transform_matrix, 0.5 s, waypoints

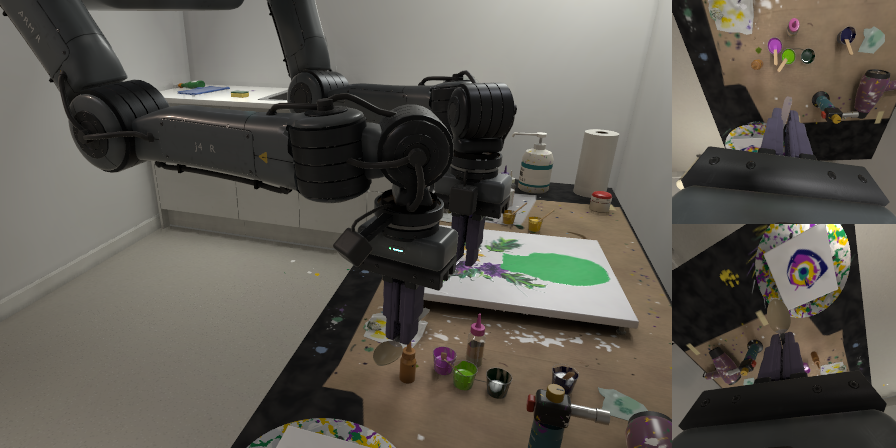R 552 -82 293, 0 0 -100, -99 -13 0, 7. L 524 132 294, 0 0 -100, 99 13 0, 10. Base. Camera 792 -488 617, -59 71 -39, 77 64 0
right matrix: 0.132 -0.991 0.001 0.552 -0.991 -0.132 0.004 -0.082 -0.004 -0.002 -1.000 0.293; gripper: 0.007
left matrix: -0.128 0.992 0.004 0.524 0.992 0.128 -0.003 0.132 -0.003 0.003 -1.000 0.294; gripper: 0.010
base: 0.000 0.000 0.000

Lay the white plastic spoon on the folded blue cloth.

right matrix: 0.132 -0.991 0.001 0.551 -0.991 -0.132 0.003 -0.082 -0.003 -0.002 -1.000 0.293; gripper: 0.006
left matrix: -0.128 0.992 0.004 0.524 0.992 0.128 -0.003 0.132 -0.003 0.004 -1.000 0.294; gripper: 0.008
base: -0.103 0.030 -0.199
